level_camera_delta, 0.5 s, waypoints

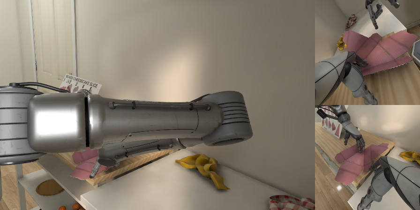R -175 463 789, -44 90 4, 37 14 92, 74, tips 9 -10 133, 17 112 134, 7 47 80, -11 43 71. L -251 501 1038, -13 99 6, -92 -14 37, 104, tips 9 10 133, 25 -109 136, 6 -113 135, -12 -113 131. Base. Camera 527, 2 27 96, 100 -6 0

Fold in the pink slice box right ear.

R499539514500500500501t500500500i500500500m500500500r500500501 L500508499501500504500t500500500i500497499m499489499r500500500 B500500500
